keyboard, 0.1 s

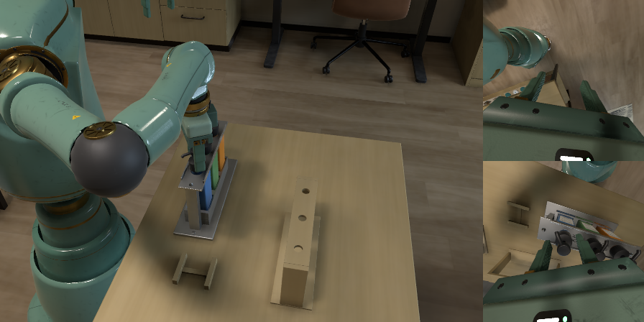R -94 599 702, 0 100 0, -32 0 95, 47. L -223 483 1184, -9 99 9, 71 0 70, 68. Base. Camera 776, 0 66 75, 100 0 0

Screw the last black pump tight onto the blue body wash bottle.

R> a1 f1 q1 x21
